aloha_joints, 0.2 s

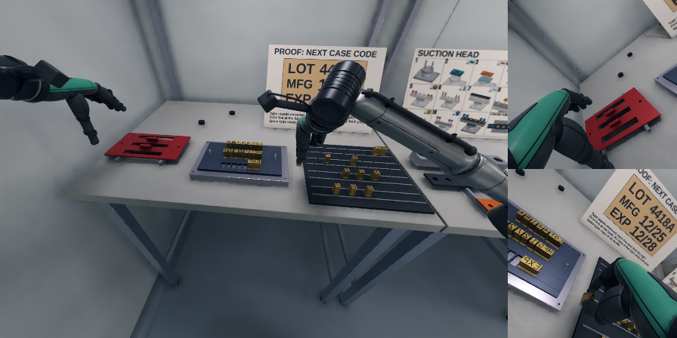R joints 81 44 -59 114 47 -98 66, 548 -142 83, -1 0 -100, 98 -18 -1, 2, tips 15 34 124, 16 58 125, 7 45 63, -10 43 56, -22 42 51. L joints 86 73 -58 103 71 -60 22, 613 331 151, 24 -4 -97, -96 15 -24, 96, tips 15 12 123, 21 -106 124, 4 -106 125, -13 -107 122, -28 -104 102. Torso joints 180. Base. Camera 181 -4 372, 74 -4 -67, -5 -100 1
[1.496, 1.271, -1.007, 1.795, 1.246, -1.039, 0.383, 1.00, 0.015, 0.012, 0.123, 0.021, -0.106, 0.124, 0.004, -0.106, 0.125, -0.013, -0.107, 0.122, -0.028, -0.104, 0.102, 1.413, 0.766, -1.026, 1.998, 0.817, -1.716, 1.150, 0.02, 0.015, 0.034, 0.124, 0.016, 0.058, 0.125, 0.007, 0.045, 0.063, -0.010, 0.043, 0.056, -0.022, 0.042, 0.051, 0.180, 0.000, 0.000, 0.000]

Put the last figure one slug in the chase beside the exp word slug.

[1.496, 1.272, -1.006, 1.795, 1.248, -1.038, 0.382, 1.00, 0.015, 0.012, 0.123, 0.021, -0.106, 0.124, 0.004, -0.106, 0.125, -0.013, -0.107, 0.122, -0.028, -0.104, 0.102, 1.475, 0.582, -1.094, 1.878, 0.767, -1.751, 1.203, 0.00, 0.017, 0.047, 0.120, 0.018, 0.046, 0.120, 0.007, 0.045, 0.063, -0.010, 0.043, 0.056, -0.021, 0.041, 0.052, 0.179, 0.000, 0.000, 0.000]
